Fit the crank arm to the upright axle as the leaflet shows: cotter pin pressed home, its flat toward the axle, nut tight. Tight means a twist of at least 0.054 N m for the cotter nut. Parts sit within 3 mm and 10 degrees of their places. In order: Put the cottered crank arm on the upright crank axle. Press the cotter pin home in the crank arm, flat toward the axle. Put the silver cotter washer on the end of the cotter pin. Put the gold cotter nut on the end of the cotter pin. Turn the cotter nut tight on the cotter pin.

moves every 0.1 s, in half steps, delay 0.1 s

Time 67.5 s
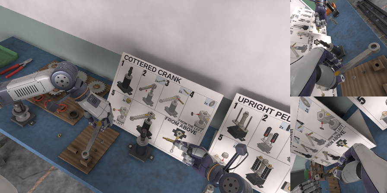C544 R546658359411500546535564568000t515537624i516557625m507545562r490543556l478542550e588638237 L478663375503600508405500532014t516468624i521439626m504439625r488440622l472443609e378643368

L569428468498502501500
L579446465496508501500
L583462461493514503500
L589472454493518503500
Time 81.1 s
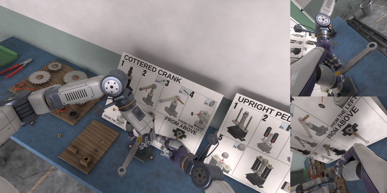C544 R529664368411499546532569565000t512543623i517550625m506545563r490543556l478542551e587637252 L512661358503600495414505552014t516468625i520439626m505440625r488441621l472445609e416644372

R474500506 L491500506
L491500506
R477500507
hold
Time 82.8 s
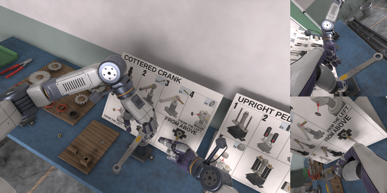C544 R534664365411499545532569565000t512543624i517550625m506545563r490543556l478542551e588639247 L511649359503600494414505552046t515484625i520423626m505423625r488423621l473422610e418638374

hold
hold
Lt500503500i500496500m500504498r500501500
Lt500512501i498487501m500520487r500512496l501506499
Lt500522500i496478500m501528472r501532476l503524491
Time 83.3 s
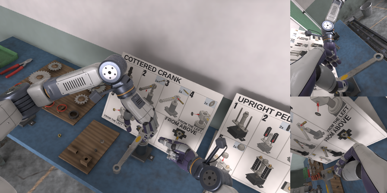C544 R534664365411499545532569565000t512543624i517550625m506545563r490543556l478542551e588639247 L511649359502600494415505552047t515485625i520420626m505426624r488424621l473421609e418638374

Lt500524498i495478498m502526459r502535456l506539471
Lt500517498i497486497m502512465r499520456l505531457
Lm501503480r500506473l502513463
Lm500501492r501500492l500501480
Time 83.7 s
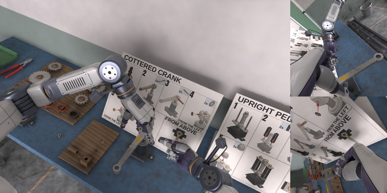C544 R534664365411499545532569565000t512543624i517550625m506545563r490543556l478542551e588639247 L511649359502600494415505552070t515511623i516396624m506456579r489460574l478462572e418638374

Lr501500498
Rt506525488i505476487 Lr501500498l501500498
Rt505519492i503483492m500500501 Ll501500499
Rt503497501i499509502m500499503r500500501l500500501 Lr500500498
Rt503473504i497536503m500498507r500498503l501499502 Lr500500498
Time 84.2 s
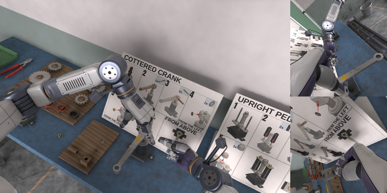C544 R534664365411499545532569565000t512543624i517551625m506545563r490543556l478542551e588639247 L511649359502600494415505552071t515512623i516395624m506457574r490461568l479461560e418638374

Rt502455502i498550499m500499508r500499505l501498505
Rt502459500m500500507r500499505l501498506 Lr500499499
Rt501471496i501521496m500500505l500499505 Lr500499499
Rt500483496i500508497r500500502l500499504
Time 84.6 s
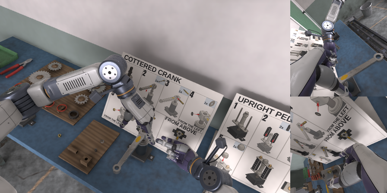C544 R534664365411499545532569565056t515501626i515600625m506544572r490541561l479540557e588639247 L511649359502600494415505552071t515512623i516395624m506457574r490460567l479461560e418638374

Ri500504499r500500502l500500502
Rr500500502
Rr500500502
Rr500500502
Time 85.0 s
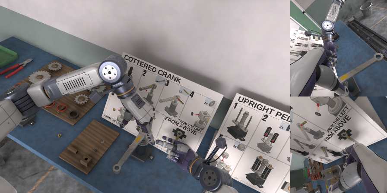C544 R534664365411499545532569565071t515488623i515605624m506543574r490541564l478539559e588639247 L511649359502600494415505552071t515512623i516395624m506457574r490460566l479461560e418638374

L493496503500492500500t500485502i499511502
Rr500499501 L481490507503476501500e466488507
L470484512503464501500i500513499
L467482513503462501500i500510493
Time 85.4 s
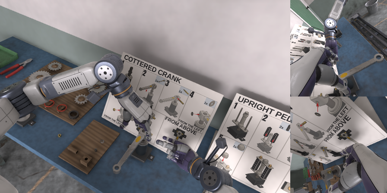C544 R534664365411499545532569565072t515488623i515606624m506543574r490540566l479539559e588639247 L508647361503600496409504542053t515500625i515405626m506457574r490460566l479461560e415637374

L468486512503462503500t500499498i500511487
L470486512503460503500t500500497i501511484
L468486512501460504500t500496493i501510489
L467484513501462504500t501490486i502509495
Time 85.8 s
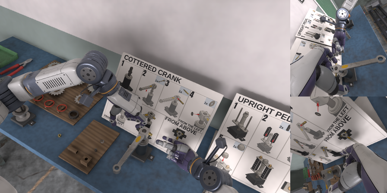C544 R534664365411499545532569565072t515488623i515606624m506543574r490540566l479539559e588639247 L501644363502600498401502514041t515495624i516422610m506457574r490460566l479461560e406634375

L467484513503462503500t501489484i501502499
L469486514503462501500t501490488i501504500
L470488516501462502500t501491495i500502500
L470490516496464500500t499500501i500505499r500500499l500499499
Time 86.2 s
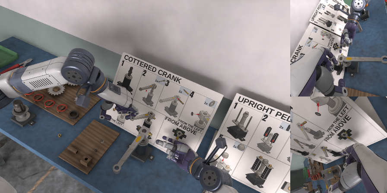C544 R534664365411499545532569565072t515488623i515606624m506543574r490540566l479539559e588639247 L494641366501600500401501486024t517482607i517428608m506457574r490460566l479461560e399631376

L471490518490466497500t500499500i500501500r500500499
L467490520485466495500t500497499r500501500
L468490521484466493500t500497497i500502499m500500499r500500499
L468492521484466493500t501497499i500499500m500499500r500500501l500500501
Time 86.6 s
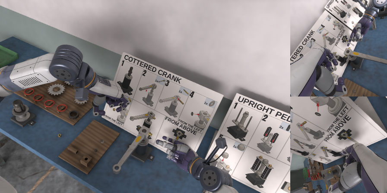C544 R534664365411499545532569565072t515488623i515606624m506543574r490540566l479539559e588639247 L488639370504600492408501461020t516478607i517430608m506457574r490460566l479460559e392630375

L468492521485464495500
L469494521485466495500t500499501m500500501
L469492521484466493500
L468490523484466493500
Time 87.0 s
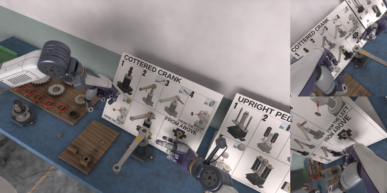C544 R534664365411499545532569565072t515488623i515606624m506543574r490540566l479539559e588639247 L481637374512598483421499439018t517476607i517429607m506456574r490460567l478461560e384630373

R490484495498500494500t500515501i500484501 L468490523484466493500
R471456488492500486500t500517499i500483500 L469490521483466494500
R450436483489498477500t500515496i500486495 L469490519483466496500
R427434479486498469500t500511491i501487483 L466492522485466495500e468490489
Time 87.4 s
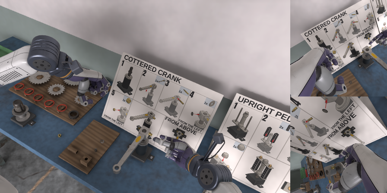C544 R530658364411506545536569563049t515503623i515589624m506543574r490540566l479539559e589634247 L475635378522594475439494421018t517476607i517429607m506457575r490460567l478461560e378630371

R414442478484498465500t501511485i501489485 L466492522484466493500
R409446478484500465500t501511487i501490489e494436561 L468492521484466493500
R410452480482500466500t501512492i501490497e486434572 L469492521484464493500
R414458484482500466500t501510497i501494499e475432585 L471494518484466493500
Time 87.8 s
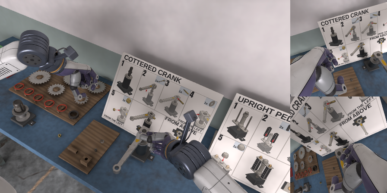C544 R513647359415533542552565556027t516517608i516575608m506543574r490540566l479539559e589619256 L469633382533590472460486409018t517476607i517429607m506457575r490460567l478461560e371628369

R435470489487500473500t501509499i501495500 L475496514488474496500
R468486495494500485500t500502500i500499500 L488498507495486498500
Rt500499499i501496499m500500499r500500499l500500499
Rt500499500i500497500m500501500r501500500l500500501
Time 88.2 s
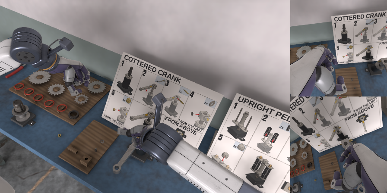C544 R502643357422549539563559551015t517526607i517569607m506543574r490540566l479539559e584608269 L465632385541587472475481405018t517476607i517429607m506457575r490460567l478461560e368628367

Rt500502500m500500501r500500501l500500501
Rt500503499i500497499m500500501r500501500l501500500
Rt501510497i502491497m500500497r500500497l500500497
R498500501t500501500i500498500m500500499r500500499l500500499 L498500501
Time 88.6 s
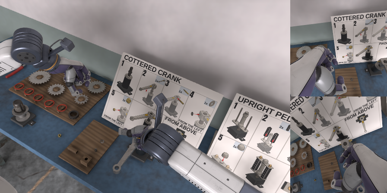C544 R502643357422549539562560551012t517527606i518565607m506543574r490541566l479539559e584608269 L465632385540587472475481405018t517476607i517429607m506457575r490460567l478461560e368628367

R498500501t500499501i499503501m500500501r500500501l500500501 L498500501
Ri499505502r500500502
hold
hold
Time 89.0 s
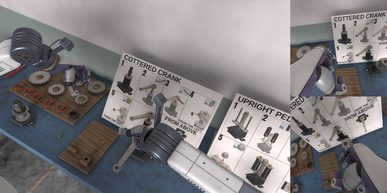C544 R502643357422549539562560551011t517528606i518565607m506543574r490540566l479539560e584608270 L465632385540587472475481405018t517476607i517429607m506457575r490460567l478461560e367628367

R481504505492498486500 L490498508493486498500
R461512511486498471500 L478496515485472495500t501499499i500501500
R454528520484498465500 L471496520483468494500t500497499i500503499m500500499r500500499l500500499
R460542529483500464500 L471496518480468493500t500498500i500503500
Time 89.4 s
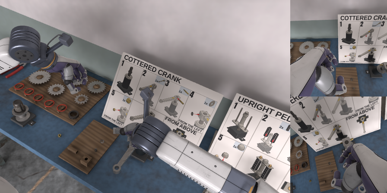C544 R497645358428561534569554548011t517528606i518565608m506543574r490540566l479539560e581604277 L463631387546584472486475404018t517476606i517430607m506457575r490460567l478461560e366628366

R468550532483500464500 L479494517476474494500t500496499i500503499m500500499r500500499
R471552531483500464500e427476582 L482496516470482495500t500501500i500500501m500500501l501500500
R471554531484500465500e422480576 L483498517468486495500t500498499i500503499m500500499r500500499l501500500
R469552531484498465500 L482500516465486494500t500502501i500500501m500500501r500500501
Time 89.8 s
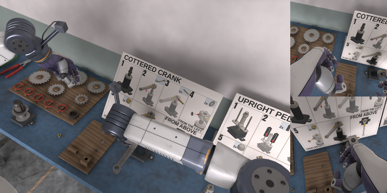C544 R491656364447581525581540542011t517528606i518566608m506543574r490540566l479539560e567599295 L458630390555576465501457410014t517473606i517432607m506457574r490460566l479460559e364627365

R468554532483498464500 L484500515465486494500t500500501
R469554531483500464500 L486500514467486494500m500500501
R469556531484500465500 L486500514468486495500
R470556533484500465500e403528553 L486502514466486496500
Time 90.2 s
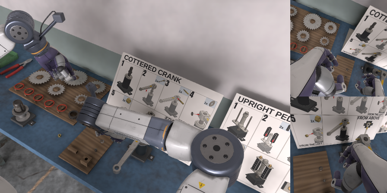C544 R486668371470594514589523539011t517528606i518566608m506543574r490540566l479539560e548598310 L455629393562563454508436423014t517473607i517433608m506457575r490460566l479460559e364628365

R470554533484498465500e405552548 L488502513465488494500
R471554531485498467500e411570542 L487502511467488494500e497500499
R477554524490500474500e431572527 L485502512467486494500
R486554514493500481500e453568517 L485500512468486495500
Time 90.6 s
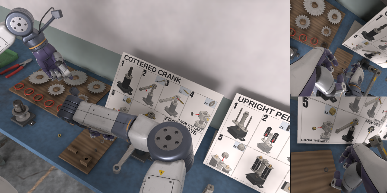C544 R480680377493600502592505539011t517528606i518566608m506543574r490540566l479539560e528608320 L453629395569548446511419442014t517473607i517433608m506457575r490460566l479460559e364629365

R494554507e475564508 L489502511466486496500
R498548501e494554500 L491500510468486495500
R500534500502500499500e501538497 L488504509465486494500
R501510502 L485498510465486494500
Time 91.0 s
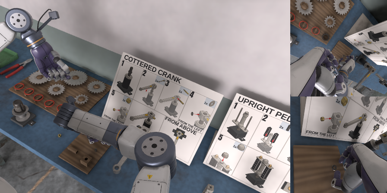C544 R479691378499600499592501539011t517528606i518566608m506543574r490540566l479539560e522622322 L451628397576532444513407465014t517473607i517433608m506457575r490460566l479460559e364630365

L484502508468486495500
R499500498 L487502510468486495500
L488504509465486494500
L488502509465486494500
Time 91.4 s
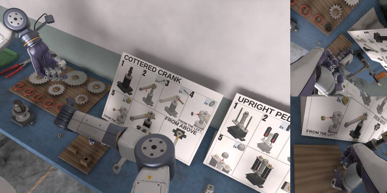C544 R479691378500600500592500539011t517528606i518566608m506543574r490540566l479539560e522624322 L448628399583515447512401491014t517473607i517433608m506457575r490460566l479460559e363630364

L487500510467486494500
L488502507470488495500
L491502506481492497500
hold
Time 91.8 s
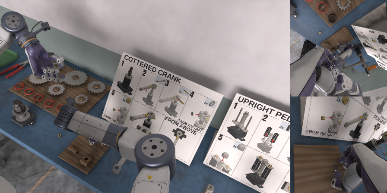C544 R479691378500600500592500538011t517528606i518565608m506543574r490540566l479539560e522624322 L445628401588500453508401514014t517473607i517433608m506457575r490460566l479460559e362632363

hold
hold
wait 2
R502500499 L504500499
hold
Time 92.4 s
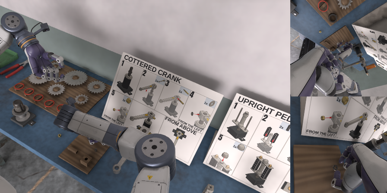C544 R479691378500600500592500538011t517528606i518566608m506543574r490540566l479539560e522624322 L445628402589499453507401515014t517473607i517433608m506457575r490460566l479460559e362633363

hold
hold
hold
R499508503
R497516503e494522500
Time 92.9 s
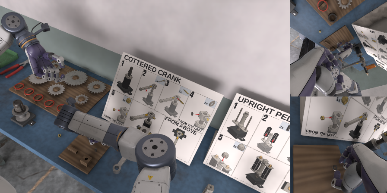C544 R480691378500600500592500538011t517528606i518566608m506543574r490540566l479539560e522623322 L446628402588499453507401515014t517473607i517433608m506457575r490460566l479460559e362633363

R497516503e496528500
R497510503e497524499
R498506501e499518498
R498504501e499516498
